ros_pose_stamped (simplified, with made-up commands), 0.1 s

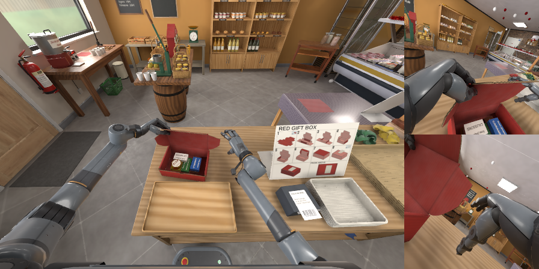R 622 -139 947, 69 27 -67, 62 25 74, 96, tips 17 -12 122, 29 106 123, 6 107 125, -18 107 121. L 632 175 1028, -6 -84 -53, -97 17 -16, 0, tips 17 -38 123, 24 -51 124, 6 -51 124, -13 -51 121. Base. Head 0 46. Camera 130 -1 1522, 70 0 -72, 0 -100 0
right_pose: {position: {x: 0.6219, y: -0.1390, z: 0.9466}, orientation: {x: 0.513, y: 0.757, z: 0.334, w: 0.228}}
right_gripper: {position: 0.0960}
right_thumb: {thumb_x: 0.0172, thumb_y: -0.0123, thumb_z: 0.1221}
right_index: {index_x: 0.0290, index_y: 0.1058, index_z: 0.1235}
right_middle: {middle_x: 0.0056, middle_y: 0.1069, middle_z: 0.1246}
right_ring: {ring_x: -0.0180, ring_y: 0.1069, ring_z: 0.1209}
left_pose: {position: {x: 0.6317, y: 0.1748, z: 1.0283}, orientation: {x: 0.534, y: -0.695, z: 0.362, w: 0.319}}
left_gripper: {position: 0.0000}
left_thumb: {thumb_x: 0.0166, thumb_y: -0.0379, thumb_z: 0.1228}
left_index: {index_x: 0.0238, index_y: -0.0508, index_z: 0.1243}
left_middle: {middle_x: 0.0056, middle_y: -0.0512, middle_z: 0.1243}
left_ring: {ring_x: -0.0129, ring_y: -0.0510, ring_z: 0.1210}
base: {forward: 0.0000, left: 0.0000, turn_left: 0.000}
head: {pan: -0.001, tilt: 0.801}

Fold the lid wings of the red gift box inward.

right_pose: {position: {x: 0.6276, y: -0.1317, z: 0.9470}, orientation: {x: 0.503, y: 0.764, z: 0.337, w: 0.224}}
right_thumb: {thumb_x: 0.0173, thumb_y: -0.0126, thumb_z: 0.1221}
right_index: {index_x: 0.0293, index_y: 0.1060, index_z: 0.1240}
right_middle: {middle_x: 0.0056, middle_y: 0.1071, middle_z: 0.1245}
right_ring: {ring_x: -0.0176, ring_y: 0.1071, ring_z: 0.1209}
left_pose: {position: {x: 0.6336, y: 0.1827, z: 1.0281}, orientation: {x: 0.545, y: -0.687, z: 0.362, w: 0.316}}
left_thumb: {thumb_x: 0.0219, thumb_y: -0.0731, thumb_z: 0.1032}
left_index: {index_x: 0.0218, index_y: -0.0290, index_z: 0.1123}
left_middle: {middle_x: 0.0056, middle_y: -0.0398, middle_z: 0.1181}
left_ring: {ring_x: -0.0120, ring_y: -0.0454, ring_z: 0.1184}
base: {forward: 0.0001, left: 0.0000, turn_left: 0.000}
head: {pan: 0.000, tilt: 0.801}
